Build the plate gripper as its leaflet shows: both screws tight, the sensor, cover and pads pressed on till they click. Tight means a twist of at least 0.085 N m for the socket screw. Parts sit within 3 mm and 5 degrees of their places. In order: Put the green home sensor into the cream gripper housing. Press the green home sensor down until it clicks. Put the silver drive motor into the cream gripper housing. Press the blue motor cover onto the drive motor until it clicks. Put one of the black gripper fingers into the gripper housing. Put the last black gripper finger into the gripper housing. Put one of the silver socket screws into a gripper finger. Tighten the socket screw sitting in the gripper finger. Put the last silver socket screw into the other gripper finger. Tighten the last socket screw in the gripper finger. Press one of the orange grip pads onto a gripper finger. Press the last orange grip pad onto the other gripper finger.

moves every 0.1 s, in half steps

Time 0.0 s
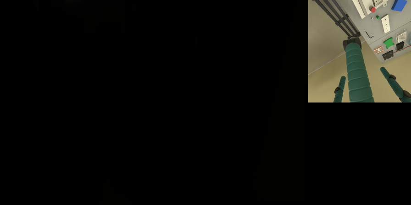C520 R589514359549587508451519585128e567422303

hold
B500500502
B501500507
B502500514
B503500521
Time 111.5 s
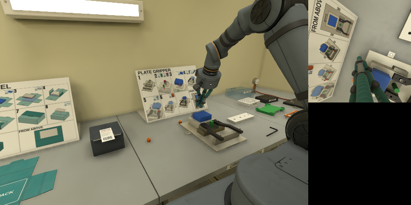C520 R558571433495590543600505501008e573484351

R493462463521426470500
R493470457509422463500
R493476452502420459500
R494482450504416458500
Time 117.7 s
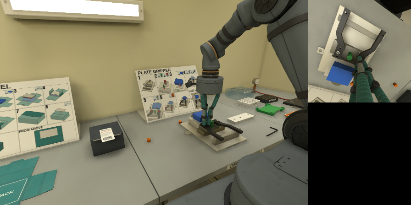C520 R554579395500600500508500400008e571479345

R500500500502622499500
R501500502502620499500
R501500502500620500500e502504499
R501500502500614500510
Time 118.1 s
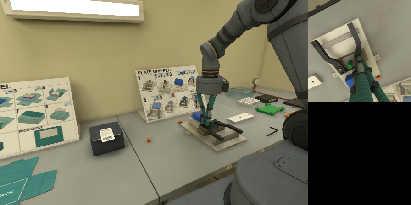C520 R554579395500600500427500432008e571479345

R500500500500574500507
hold
R500500500500504500500
R500500500500492500500
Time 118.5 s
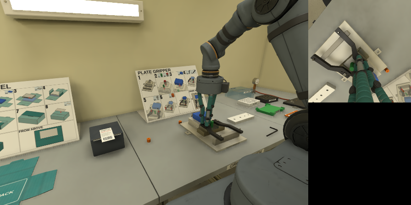C520 R554579395500600500409500459016e571480345

R500498500500450500500
R500498500500404500500
R500498500500382500500
R500500500500380500500
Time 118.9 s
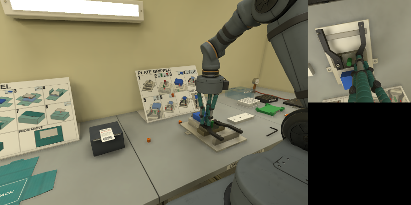C520 R554578395500600500456500410016e571479345

R500500500500380500500
R500500500500378500500e502504499
R500500500500378500500
R502500499500378500500
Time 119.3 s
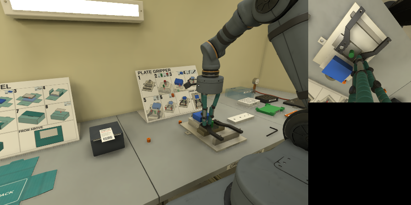C520 R554578395500600501543501410016e571479345

R500500500498380501500
R498500501498380501500
R500500500500380500500
R502500499500380500500
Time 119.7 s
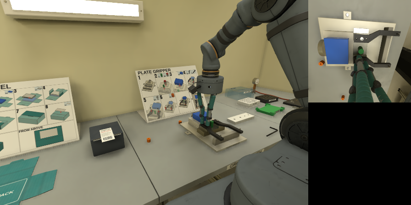C520 R554578395500600500597500477016e571479345

R500500500500378500500
R498500501500378500500e501508502
R500500500500380500500
R501500497498380501500
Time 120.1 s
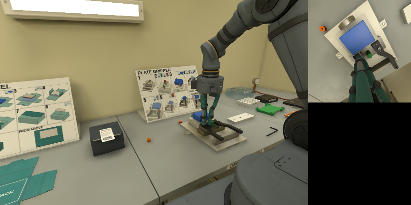C520 R554578395500600500578500562016e571479345

R500500500497380499500
R499500503499378498500
R500500500500380500500
R501500497498380501500
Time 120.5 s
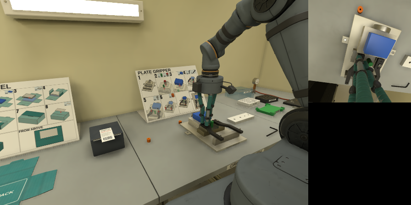C520 R554578395500600500500500600016e570479345

R500500500498378501500
R498500501500378500500
R500502500500380500500
R502502499500388500485
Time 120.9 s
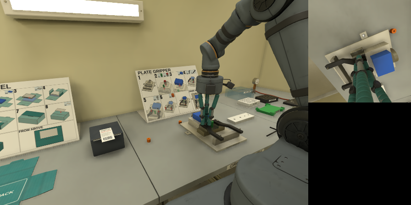C520 R554578395500600500422500563016e570478345

R500504500500428500500
R500502500e502506499
Re504508498
hold
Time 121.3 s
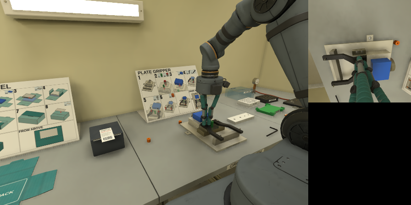C520 R554579395500600500411500545009e570479345

R500500500500500500500
R500500500500508500500
R500500500500550500500
R500500500500596500500
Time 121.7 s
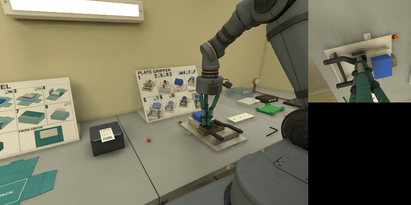C520 R554579395500600500419500558008e570479345

R500500500500616500500
R500500500500620500500
R500500500500620500500
R500500500500622500500
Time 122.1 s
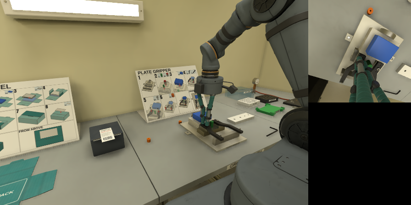C520 R554579395500600500504500600008e570479345

R500500500500622500500
R500500500500620500500e504506498
R500500500500622500500
R500500500502620499500
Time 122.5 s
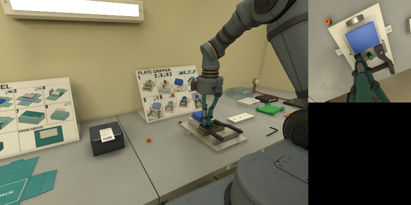C520 R554579395500600500581500559008e571479345

R500500500502622499500
R500500500500620500500
R500500500500620500500
R500500500500622500500
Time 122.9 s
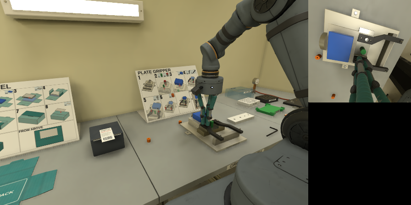C520 R554579395500600500597500474008e570479345

R500500500502622499500e501504497
R500500500502622499500
R500500500502622499500
R501500502500622500500
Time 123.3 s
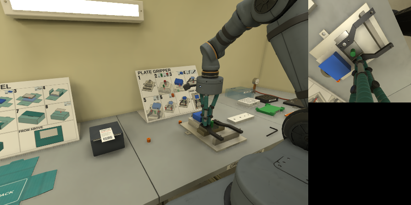C520 R554579395500600500550500413008e570479345

R501500502500622500500
R500500500502620499500e501504497
R500500500502620499500
R500500500502622499500
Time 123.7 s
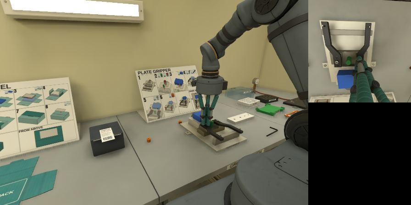C520 R554579395500600500453500412009e571480345

R501500502500622500500
R501500502500612500510
R501500502500572500507
hold
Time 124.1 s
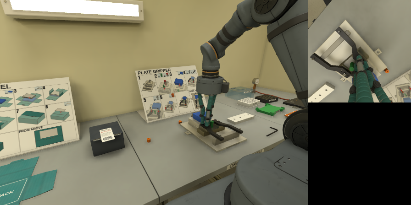C520 R554579395500600500409500459016e571480345

hold
hold
hold
R499498498500450500500
R498498496500400500500
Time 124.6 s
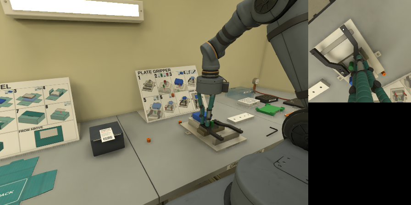C520 R554579395500600500422500438016e571479345

R499498498500382500500e502502495
R500500500500380500500
R502500499500378500500
R500500500500378500500
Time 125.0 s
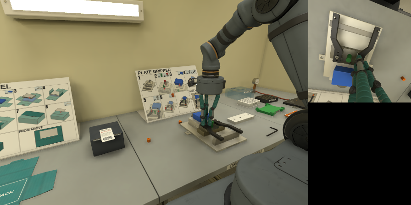C520 R554579395500600501500501400016e571479344

R498500501500378500500
R500500500498380501500
R500500500498380501500
R500500500500378500500
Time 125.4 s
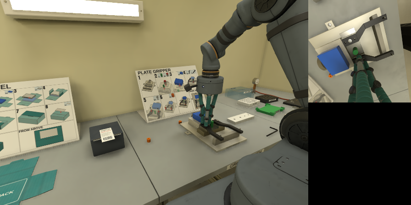C520 R554579395499600500578501437016e570479345

R500500500500378500500
R500500500500378500500e504508498
R500500500498380501500
R502500499500380500500
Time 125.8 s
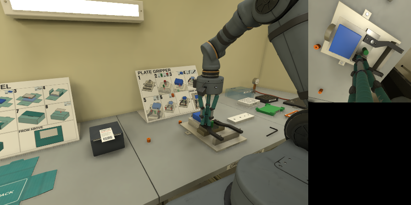C520 R554578395499600500598501522016e571480345

R500500500500378500500
R500500500500378500500
R500500500498380501500
R500500500499378498500
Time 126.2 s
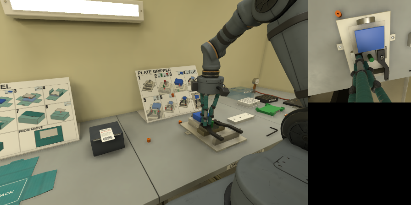C520 R554579395499600500544501590016e571479345

R500500500499378498500
R500500500500378500500
R500500500498380501500
R500500500500380500500
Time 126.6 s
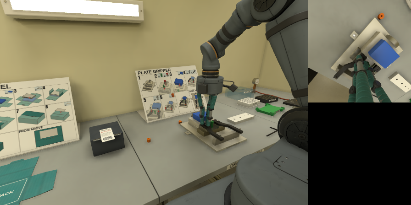C520 R554579395500600500457500590016e570478345

R500502500500378500500e502506499
R500504500500386500484
R500502500500428500500
hold
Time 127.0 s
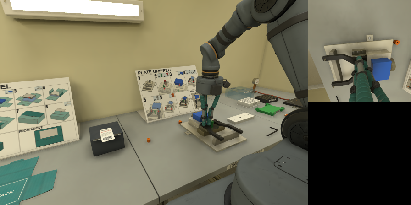C520 R554579395500600500411500545010e570479345

hold
hold
hold
R499500498500508500500
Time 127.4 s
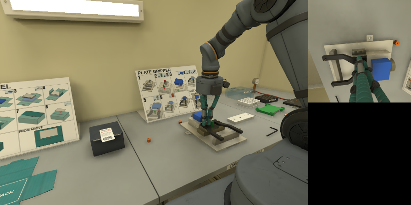C520 R554579395500600500411500545009e570479345

R499500498500550500500
R499500498500594500500
R499500498500616500500
R499500498500620500500
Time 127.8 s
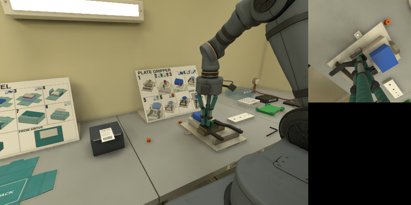C520 R554579395500600500450500587008e570479345

R499500498500622500500
R499500498500620500500e501506502
R499500498500622500500
R499500498501620502500
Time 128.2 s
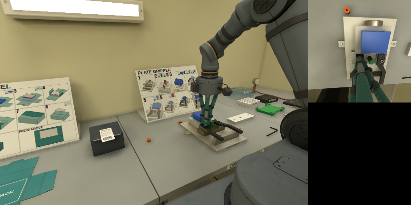C520 R554579395501600500547500588008e570479345

R499500498501620502500
R499500498500622500500
R499500498500622500500
R499500498500620500500e505506496
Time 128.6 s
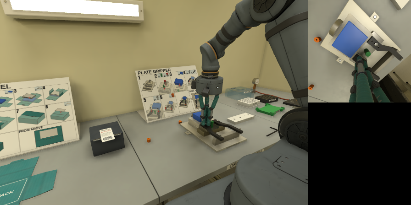C520 R554579395500600500598500518008e570479345

R499500498501620502500
R499500498503620501500
R499500498500620500500
R499500498500622500500
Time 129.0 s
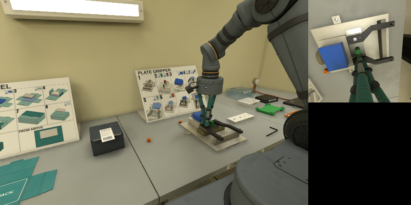C520 R554579395500600500576500435008e571480345

R499500498500622500500
R500500500500622500500
R500500500500622500500
R500502500500622500500e503504496
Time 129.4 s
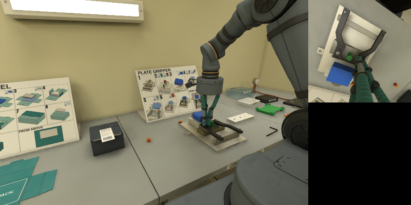C520 R554579395500600500496500400008e571479345

R500502500500622500500
R499502498500622500500
R500502500500622500500
R500502500499612498510
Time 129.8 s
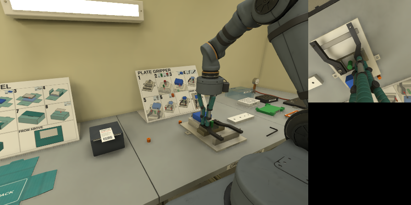C520 R554579395500600500419500441009e571480345

R500502500499570498507
R500500500500526500500
hold
R500500500500492500500
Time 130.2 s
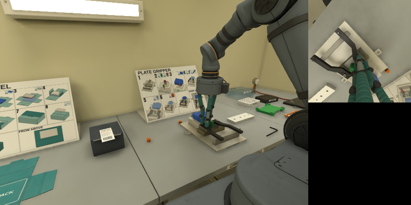C520 R554579395500600500409500459016e571480345

R500498500500450500500
R500496500500404500500
R500496500500382500500e502502495
R500498500500380500500
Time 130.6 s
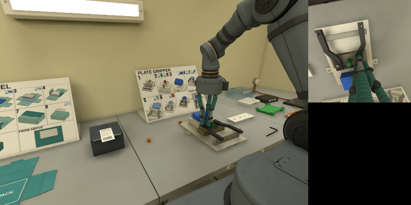C520 R554579395500600500446500416016e571480345

R500500500500378500500
R500500500500378500500
R500500500498380501500
R500500500498380501500
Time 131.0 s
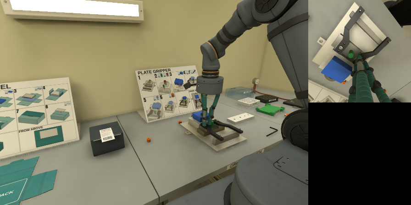C520 R554579395500600500543500410016e571479344

R500500500500378500500
R500500500500378500500
R500500500498378501500
R500500500498380501500
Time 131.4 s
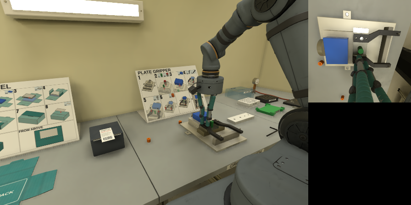C520 R554579395500600500594500467016e570479345

R500500500500380500500e502504499
R500500500500380500500
R500500500500378500500
R500500500500378500500
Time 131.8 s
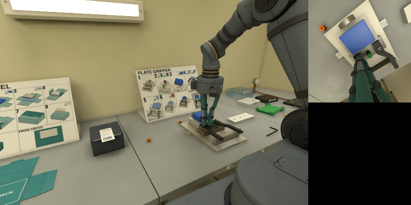C520 R553579395500600500578500563016e570479345

R500500500500380500500
R500500500498380501500
R500500500497378499500
R501500502499378498500
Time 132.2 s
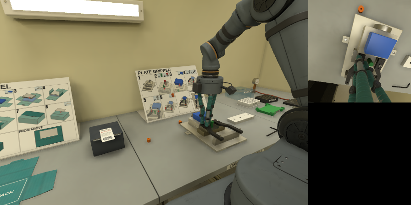C520 R554579395500600499500501600016e570479345

R500500500500380500500e501502497
R500500500500380500500
R500502500500378500500
R498504501500386500484
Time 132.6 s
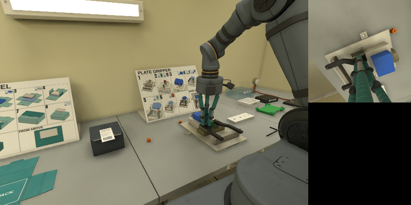C520 R554579395500600500422500563015e570479345

R500502500500428500500
R502500499
hold
hold
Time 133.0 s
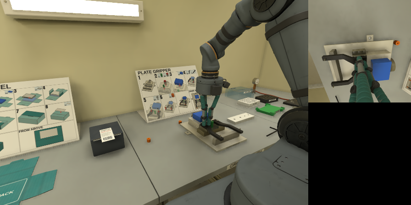C520 R554579395500600500411500545009e570478345

R499500498498500501500
hold
hold
R499498498500550500500
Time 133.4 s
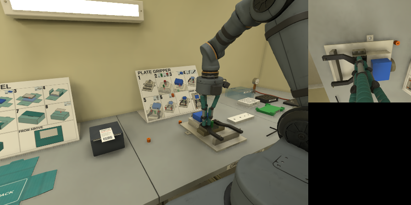C520 R554579395500600500412500548008e570479345

R499498498500600500500e503502496
R499498498500620500500
R499498498500622500500
R499498498500622500500
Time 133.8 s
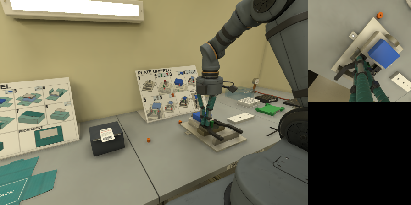C520 R554579395500600500470500595008e570479345

R499498498500622500500
R499498498500620500500e502504499
R499498498500622500500
R499498498500622500500
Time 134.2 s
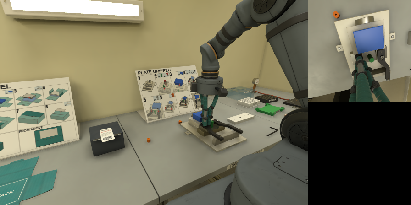C520 R554579395500600500557500582008e570479345

R499498498500620500500
R499498498500620500500
R499498498501622502500e506506495
R499498498501622502500
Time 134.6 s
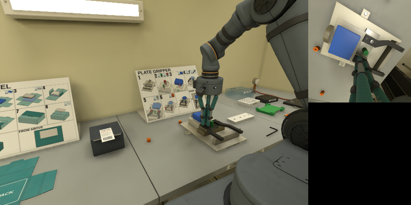C520 R554579395500600500600500496008e571479345

R499498498502620499500
R499498498500622500500
R499498498500620500500
R499498498500620500500
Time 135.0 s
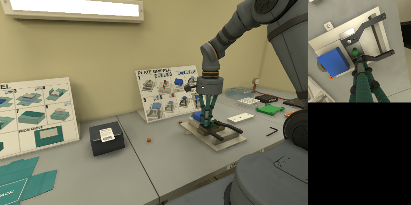C520 R554579395500600500560500420008e571480345

R499498498500622500500
R499498498502622499500
R499498498502622499500e499502498
R500498500500620500500
